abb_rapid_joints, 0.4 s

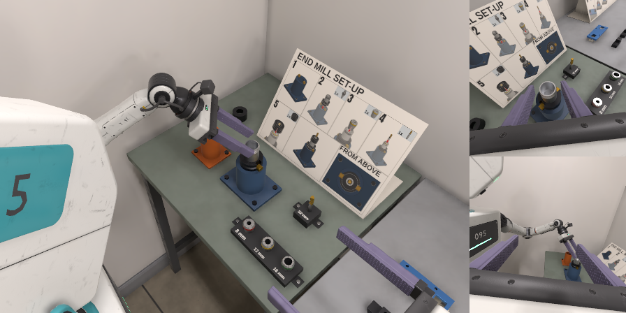R joints 46 39 -7 109 -52 79 -32, 384 -98 417, -10 99 -7, 100 10 -1, 128. L joints 32 56 -10 105 -104 73 -12, 571 307 188, 61 -43 -67, -57 -82 0, 58. Torso joints 389. Camera 169 -229 918, 36 54 -76, 82 -57 -1
T_ROB_R: MoveAbsJ [46.3,38.6,-7.2,109.4,-51.6,79.0,-32.5], vmax, fine, tool0;
T_ROB_R: g_MoveTo 128.0;
T_ROB_L: MoveAbsJ [32.4,55.7,-10.5,105.0,-104.1,73.4,-12.2], vmax, fine, tool0;
T_ROB_L: g_MoveTo 57.9;
Set_torso [389.3];

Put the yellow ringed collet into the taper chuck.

T_ROB_R: MoveAbsJ [46.5,38.6,-7.2,109.3,-51.6,79.0,-32.3], vmax, fine, tool0;
T_ROB_L: MoveAbsJ [31.5,56.5,-10.5,116.2,-105.9,75.5,-2.1], vmax, fine, tool0;
T_ROB_L: g_MoveTo 54.3;
Set_torso [388.2];
